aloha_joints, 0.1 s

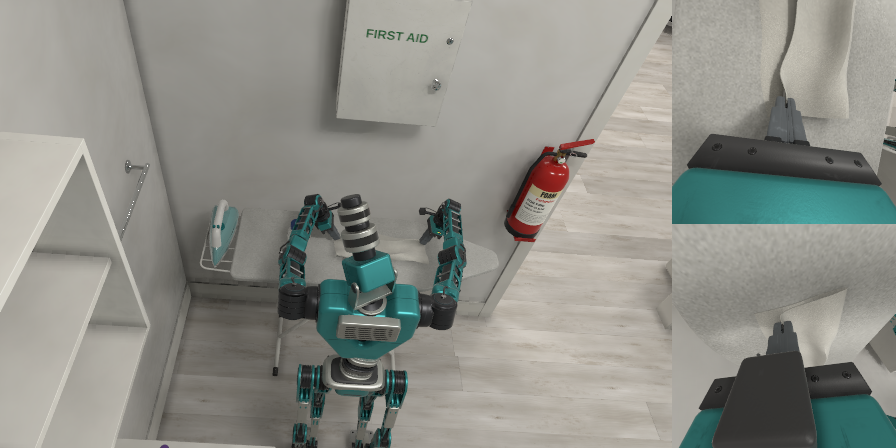R joints 69 21 -41 22 -116 93 -96, 596 -293 919, -9 34 -94, -100 -1 9, 2. L joints 58 6 -30 40 -121 90 -74, 589 78 915, -8 -51 -86, -100 0 9, 2. Torso joints 271. Camera -798 196 2576, 66 -5 -75, 2 -100 9
[1.018, 0.098, -0.515, 0.691, -2.118, 1.570, -1.293, 0.02, 1.206, 0.361, -0.711, 0.380, -2.017, 1.619, -1.668, 0.02, 0.271]

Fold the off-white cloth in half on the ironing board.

[1.018, 0.097, -0.517, 0.691, -2.121, 1.567, -1.293, 0.00, 1.193, 0.370, -0.708, 0.402, -2.016, 1.610, -1.658, 0.00, 0.271]
